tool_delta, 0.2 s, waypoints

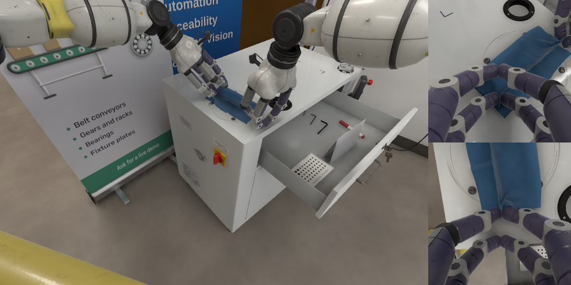R 161 520 642, -11 98 16, 81 0 58, 0, tips 30 -7 235, 29 16 235, -29 11 236, -29 -8 236. L 14 500 823, 64 77 2, 2 0 -100, 0, tips 30 7 235, 29 -12 236, -29 -11 236, -29 14 235. Camera 1402, 0 71 70, 100 0 0

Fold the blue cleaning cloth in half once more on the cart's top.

R500501500500501500504t500488499i500503498m500507497r500491497 L500499499500501499503t500512498i500493497m500491497r500506497
